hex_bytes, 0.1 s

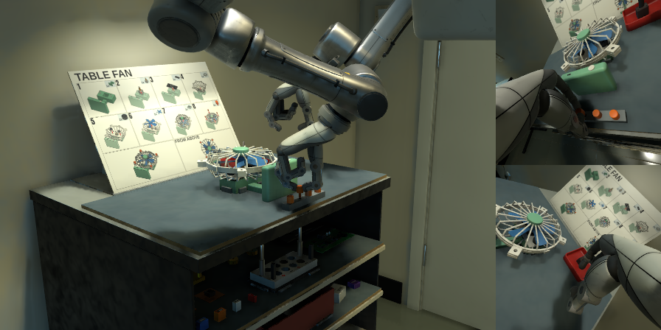R 97 233 1243, -1 100 0, -98 -1 22, 22, tips 15 24 122, 17 78 123, 7 47 80, -11 44 71. L 97 307 988, 0 100 0, 97 0 -23, 0, tips 18 -38 121, 19 -62 122, 7 -48 69, -11 -46 61. Camera 346, 0 25 97, 100 2 0

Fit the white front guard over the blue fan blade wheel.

800800800800800800C848008008008008008008008008008008008008047FA74C7FF803848FFF800800800800800800800800800800800800
